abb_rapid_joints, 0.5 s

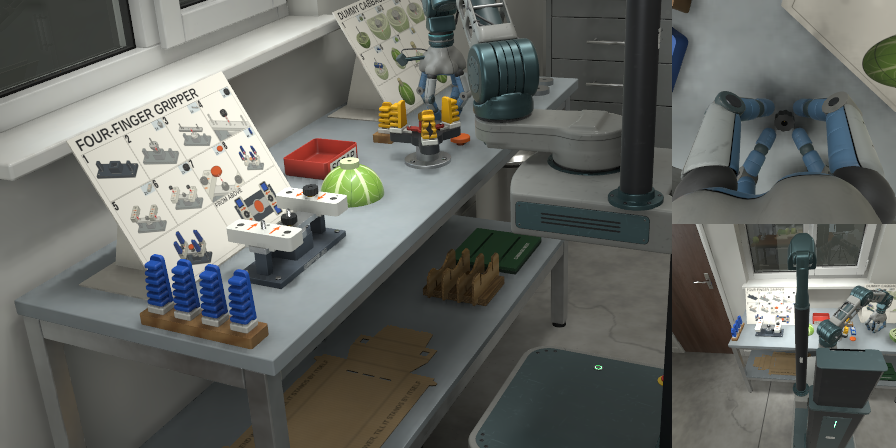R joints -3 56 45 75 0 60 47, 514 -372 20, 0 0 -100, -17 -99 0, 40, tips 0 -30 157, 29 0 157, 0 29 157, -29 0 157. Torso joints 460. Base. Camera -386 1677 706, 47 -79 -40, -87 -48 -9
MoveAbsJ [-3.0,55.7,45.1,74.6,0.3,60.4,46.9], vmax, fine, tool0;
g_MoveTo 40.3;
Set_thumb [0.0,-29.8,156.9];
Set_index [29.4,0.0,157.2];
Set_middle [0.0,29.5,157.3];
Set_ring [-29.3,0.0,157.3];
Set_torso [460.0];
Set_base [0.0,0.0,0.0];

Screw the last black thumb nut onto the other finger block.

MoveAbsJ [-3.1,55.8,45.1,74.7,0.3,60.2,46.9], vmax, fine, tool0;
g_MoveTo 29.8;
Set_thumb [0.0,-24.4,157.0];
Set_index [23.8,0.0,157.3];
Set_middle [0.0,22.9,157.3];
Set_ring [-23.2,0.0,157.3];
Set_base [0.2,0.0,0.0];
